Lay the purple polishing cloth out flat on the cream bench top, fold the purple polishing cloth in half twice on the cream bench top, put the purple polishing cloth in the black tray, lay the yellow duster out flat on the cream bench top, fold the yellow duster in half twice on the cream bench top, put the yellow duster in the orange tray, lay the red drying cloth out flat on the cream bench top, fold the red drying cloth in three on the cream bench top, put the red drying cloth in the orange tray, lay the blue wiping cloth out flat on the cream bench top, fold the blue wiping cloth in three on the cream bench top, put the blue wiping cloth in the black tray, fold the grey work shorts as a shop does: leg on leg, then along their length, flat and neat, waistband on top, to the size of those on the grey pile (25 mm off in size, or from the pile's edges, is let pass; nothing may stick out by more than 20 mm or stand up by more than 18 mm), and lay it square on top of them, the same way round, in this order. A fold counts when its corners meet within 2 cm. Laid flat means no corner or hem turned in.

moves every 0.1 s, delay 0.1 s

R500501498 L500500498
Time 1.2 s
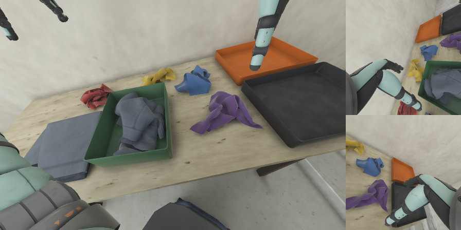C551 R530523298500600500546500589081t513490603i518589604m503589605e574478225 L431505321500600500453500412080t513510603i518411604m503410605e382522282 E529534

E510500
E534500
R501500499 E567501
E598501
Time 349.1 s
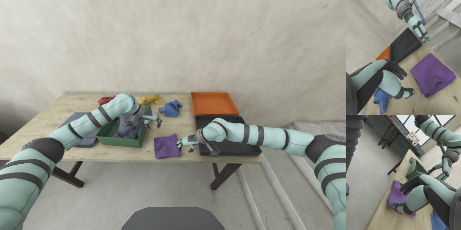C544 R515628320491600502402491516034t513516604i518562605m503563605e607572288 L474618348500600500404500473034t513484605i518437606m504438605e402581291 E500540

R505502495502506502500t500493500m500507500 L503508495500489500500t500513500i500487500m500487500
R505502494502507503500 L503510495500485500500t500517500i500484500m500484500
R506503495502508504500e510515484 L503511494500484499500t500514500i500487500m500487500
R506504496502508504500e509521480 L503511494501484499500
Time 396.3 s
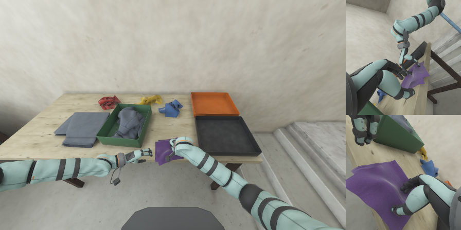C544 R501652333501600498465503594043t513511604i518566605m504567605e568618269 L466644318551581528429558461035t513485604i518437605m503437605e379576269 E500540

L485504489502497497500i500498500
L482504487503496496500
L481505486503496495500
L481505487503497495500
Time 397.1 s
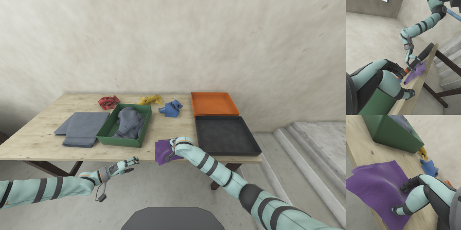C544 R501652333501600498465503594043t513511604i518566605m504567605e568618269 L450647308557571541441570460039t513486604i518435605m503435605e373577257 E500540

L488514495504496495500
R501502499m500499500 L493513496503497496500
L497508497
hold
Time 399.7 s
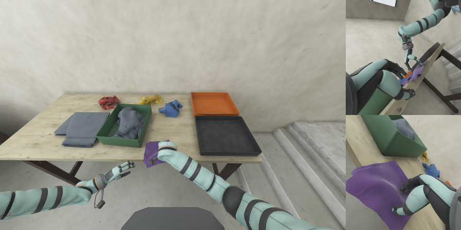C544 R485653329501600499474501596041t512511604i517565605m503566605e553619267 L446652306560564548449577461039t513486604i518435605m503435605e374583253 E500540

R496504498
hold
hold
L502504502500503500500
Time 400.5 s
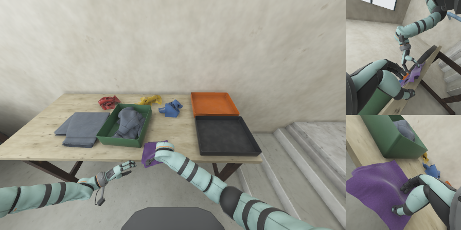C544 R483653329501600499475501597041t512511604i517565605m503566605e551619267 L447653307564564542446577465039t513486604i518435605m503435605e376584257 E500540

L507508509499512500500
L508508509500512500500
L508508509500512501500
L508505507500508501500
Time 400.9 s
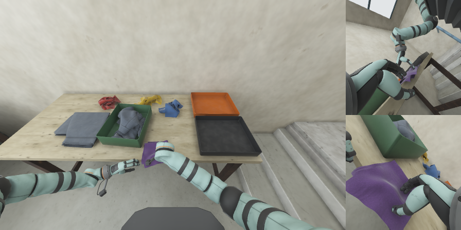C544 R483653329501600499475501597041t512511604i517565605m503566605e551619267 L450656311571564529441577476039t513486604i518435605m503435605e381586265 E500540

L509502504
L510502502
L510502502
L510501503
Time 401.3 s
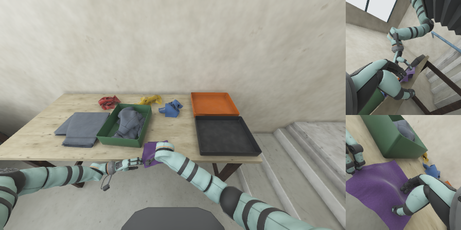C544 R483653329501600499475501597041t512511604i517565605m503566605e551619267 L454657313572564524439576480039t513486604i518435605m503435605e385587270 E500540

L510501503
L508502503
L506502502
hold
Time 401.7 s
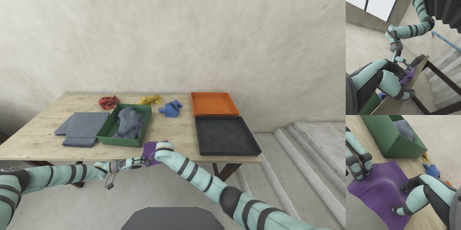C544 R483653329501600499475501597041t512511604i517565605m503566605e551619267 L458657315572565524439576480039t513486604i518435605m503435605e386588271 E500540

hold
hold
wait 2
L500503499e502499503
hold
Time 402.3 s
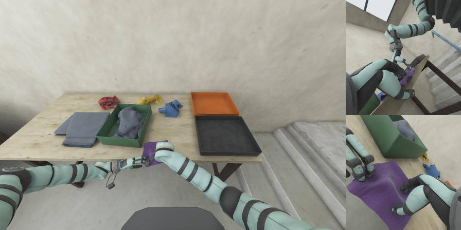C544 R483653329501600499475501597041t512511604i517565605m503566605e551619267 L458657315572565524439576480039t513486604i518435605m503435605e387588271 E500540

hold
hold
L500499500t500497500i500503500m500503500
L500496501t500491500i500508500m500508500
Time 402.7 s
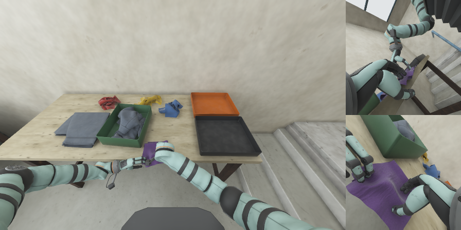C544 R483653329501600499475501597041t512511604i517565605m503566605e551619267 L458658315572564524439576480039t513486604i518435605m503435605e387588272 E500540

L501496501t500488500i500511500m500512500
L501497500t500489500i500511500m500512500
L500497500t500497500i500504500m500503500
L499497501t500496499i500503499m500501499
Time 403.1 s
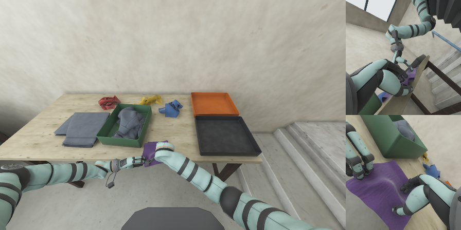C544 R483653329501600499475501597041t512511604i517565605m503566605e551619267 L458655315572565524439576480017t513476604i518445605m503446605e386586272 E500540

L500499500500500499500t501491497i499506498m500503498
Lt501488497i499508498m500505499
hold
hold
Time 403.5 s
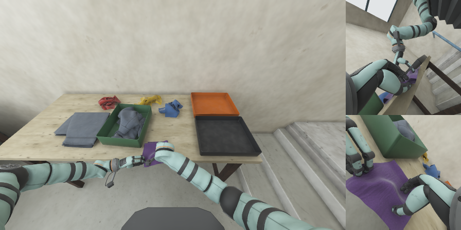C544 R483653329501600499475501597041t512511604i517565605m503566605e551619267 L458654316573564524439577480004t513467602i517452604m503450604e386586272 E500540

Lt500496498i500503499m500502499
Li500504499m500503499
L500501498t500496499
hold
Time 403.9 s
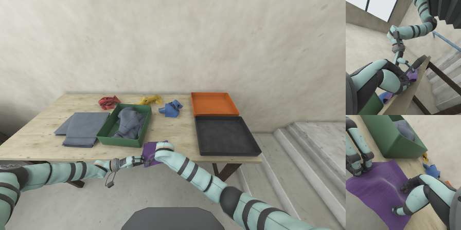C544 R483653329501600499475501597041t512511604i517565605m503566605e551619267 L458654316573564524439577480000t514465602i517453604m503452604e386586272 E500540

L501501498500500501500
L501500499t500495499i500505499m500502500
Lt500495498
Lt500494498
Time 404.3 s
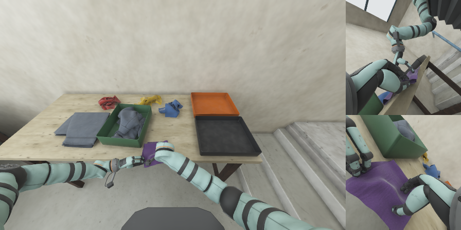C544 R483653329501600499475501597041t512511604i518565605m503566605e551619267 L458654315572565524439576480000t514465603i517454604m503453604e385585272 E500540

Li500506498m500503499
hold
hold
Lt500493498
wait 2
Lt500492497
hold
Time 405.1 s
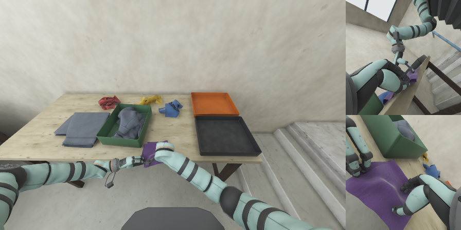C544 R483653329501600499475501597041t512511604i518565605m503566605e551619267 L458654315572565524439576480000t514465603i518454605m503454604e385585272 E500540

R501501499 L500501499
R502498499 L500500499
R503493499e503500503 L500499499
R503487499t500498500i500504500m500503500e507497508 L501498500
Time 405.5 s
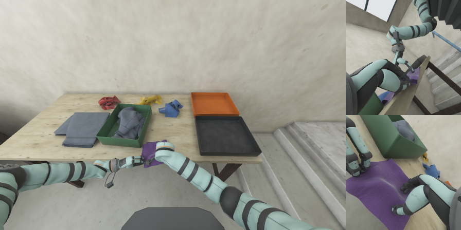C544 R483652328501600499475502597041t512512604i518565605m503566605e551619267 L458654315572565524439576480000t514465603i518453605m503455604e385585271 E500540

R504484499501500501500t500493500i500509500m500508500e509495511 L501497500500501501500
R504483499t500491500i500511500m500510500e509494512 L501497500
R511485499501498501500e516495509 L502496501500500502500
R522488498503495501500e531496507 L503493501499501503500
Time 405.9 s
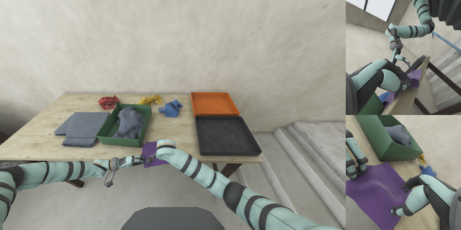C544 R485645328500600500475500597054t512506604i518573605m503573605e555617271 L458652315572565524438576480000t514465603i518453605m503455604e384583272 E500540

R531490497504493502500i500501500 L504491501499502504500
R535491497504492502500 L505491502499502504500
R535491497504491502500e544494497 L505491502499502504500
R534491496504491502500 L505491503499501504500
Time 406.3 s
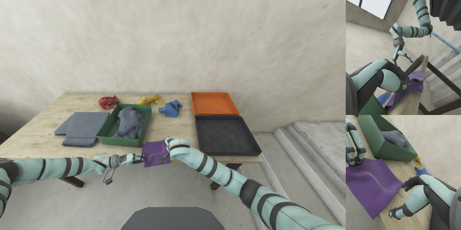C544 R496640328497600505465494594061t512503604i518577605m503576605e571616272 L459649316569569521433572480000t514465603i518453605m503455604e383579273 E500540

R534491497504491502500 L504491503498501504500
R535490498504491502500 L504490502498502505500
R535490497504491502500 L505490502499502505500
R534489496505491502500 L504491502499502504500
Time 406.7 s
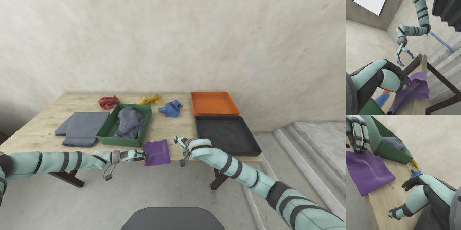C544 R511635327493599511453487587061t512503604i518577605m503576605e590611269 L461644318564575518428567480000t514465603i518453605m503455604e382573275 E500540

R532491496505492502500 L506491502499502505500
R530494495504493503500 L511489502499503506500
R530497494503494503500 L515487503498504508500
R530498494503494502500 L518486505498504509500
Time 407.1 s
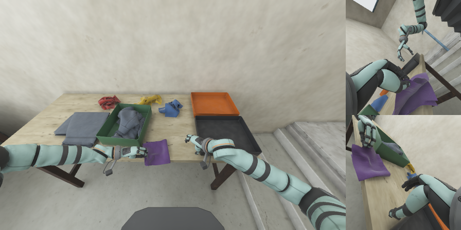C544 R525631326488598517443479579061t512503604i518577605m503576605e607603262 L464640319559580515422560482000t514465603i518453605m503455604e383567279 E500540

R530499493503495502500 L519487505498504510500
R529499492503495503500 L520487504499504510500
R528499492503495503500 L520487503499504510500
R528499491503495503500 L519487503498504510500
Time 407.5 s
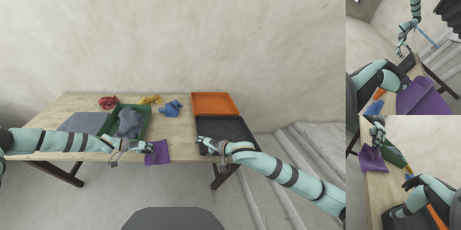C544 R538629323482596521437473573061t512502604i518577605m503576605e620593253 L472634321547588509413548485000t514465603i518454605m503455604e387558286 E500540

R527499491503495503500 L520488504498504510500
R526500491502495502500 L521488504498504510500
R521500493502497502500 L521490504499504510500
R512500495 L521494503500504509500
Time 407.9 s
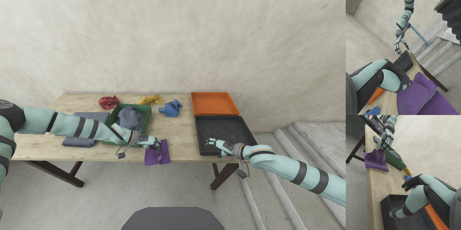C544 R550628319477594523433467567061t512502604i518577605m503576605e629579247 L480628323533594504406534489000t514465603i518454605m503455604e398546296 E500540

R506501496 L520496502500504509500
R504500497501500501500 L520496501500504509500
R504500497 L520497501500504509500
R505501496 L520497501500504509500
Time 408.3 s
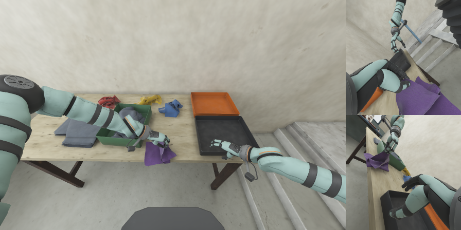C544 R554628318475594525433465566061t512502604i518577605m503576605e631574244 L489626324520598502402520495000t514465603i518454605m503455604e413536303 E500540

R505501496 L521497502500504509500
R504501496501500501500 L521498503500504509500
R504501496 L518498502500503508500
R503500497 L513498500500502506500
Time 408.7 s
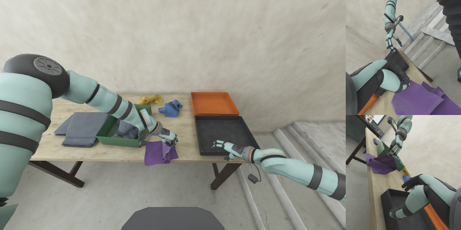C544 R556628317474593526434463565061t512502604i518577605m503576605e632572242 L498625325507600500400507501000t514465603i518454605m503455604e433527306 E500540

R501500498 L507498500500501504500
hold
hold
L499501499
